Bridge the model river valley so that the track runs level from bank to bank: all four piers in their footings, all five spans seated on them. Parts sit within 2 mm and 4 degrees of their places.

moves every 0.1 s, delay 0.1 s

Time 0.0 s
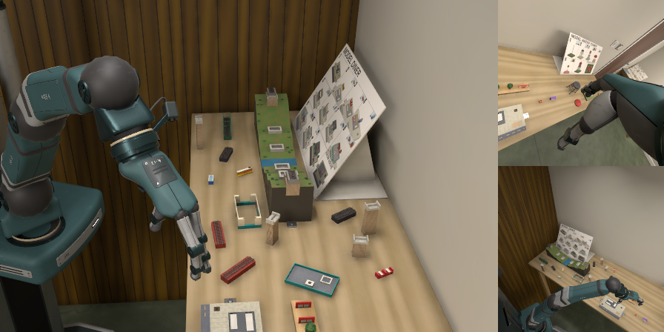C533 R479635405501600501564500423096t515488623i521606624m504606625e406626484

hold
R500498500e500498500
R500492500e500492500
R500484500e500484500
R500477500e501481499
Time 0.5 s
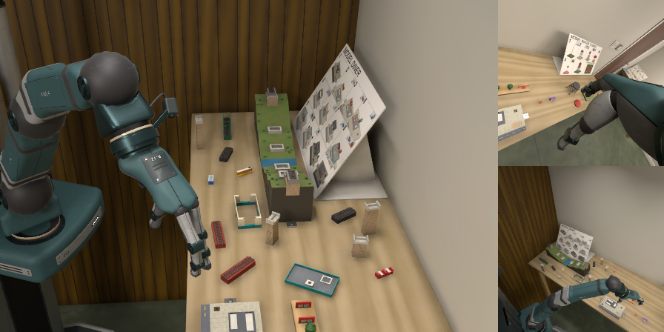C533 R479633405501600501564500423096t515488623i521606624m504606625e407625484

R500473500e504483495
R500476500e502482497
R500479500e501480499
R500479500e500480500
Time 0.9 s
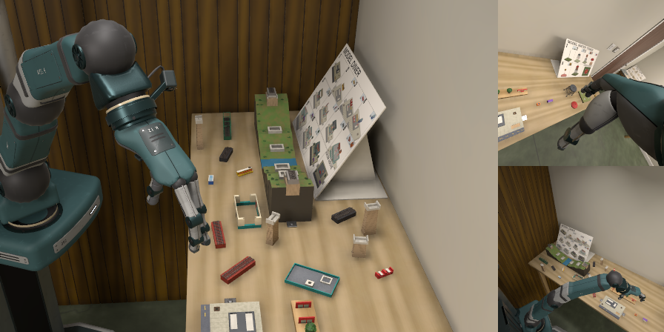C533 R479622405501600501564500423096t515488623i521606624m504606625e408617483

R500480500e500480500
R500481500e499479501
R500481500e499478501
R500484500e497475504
